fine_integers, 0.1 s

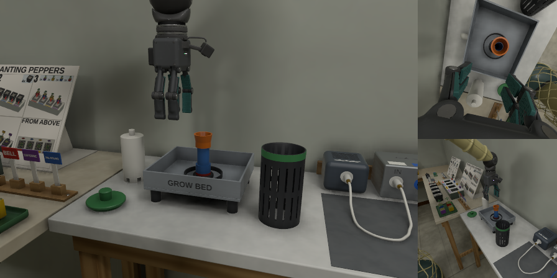R 816 140 982, 0 0 -100, -91 -41 0, 72. Camera 353 -342 1099, 74 62 -27, 64 -77 0
81571,13994,98151,26401,-17014,20,7177

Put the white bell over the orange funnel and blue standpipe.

79816,18763,98691,26508,-16851,30,7167
